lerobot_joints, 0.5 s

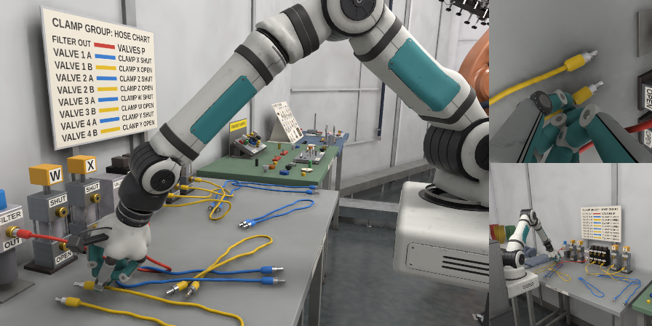R joints -35 42 93 -31 22 122, 651 353 31, 46 9 -88, 45 -88 15, 13, tips 0 -9 146, -20 7 93, 15 22 146, -6 7 148, 12 4 124. Torso joints 670. Base. Camera 159 806 393, 40 -89 -22, -91 -41 1
{"j1.pos": -34.7, "j2.pos": 41.9, "j3.pos": 93.3, "j4.pos": -30.7, "j5.pos": 21.8, "j6.pos": 122.2, "grip.pos": 8, "thumb_x.pos": 0.0, "thumb_y.pos": -8.6, "thumb_z.pos": 146.4, "index_x.pos": -19.9, "index_y.pos": 6.8, "index_z.pos": 93.1, "middle_x.pos": 14.6, "middle_y.pos": 21.7, "middle_z.pos": 146.3, "ring_x.pos": -5.6, "ring_y.pos": 7.4, "ring_z.pos": 148.0, "little_x.pos": 12.4, "little_y.pos": 3.7, "little_z.pos": 124.3, "t1.pos": 670.4, "forward.pos": 0.0, "left.pos": 0.0, "turn_left.pos": 0.0}

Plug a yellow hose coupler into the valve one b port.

{"j1.pos": -34.9, "j2.pos": 40.8, "j3.pos": 94.0, "j4.pos": -30.4, "j5.pos": 22.1, "j6.pos": 122.0, "grip.pos": 0, "thumb_x.pos": 0.0, "thumb_y.pos": -4.1, "thumb_z.pos": 143.8, "index_x.pos": -20.0, "index_y.pos": 6.7, "index_z.pos": 93.9, "middle_x.pos": 15.0, "middle_y.pos": 21.8, "middle_z.pos": 146.6, "ring_x.pos": -3.4, "ring_y.pos": 3.2, "ring_z.pos": 145.7, "little_x.pos": 12.7, "little_y.pos": 3.6, "little_z.pos": 124.0, "t1.pos": 670.4, "forward.pos": 0.1, "left.pos": -0.1, "turn_left.pos": 0.0}
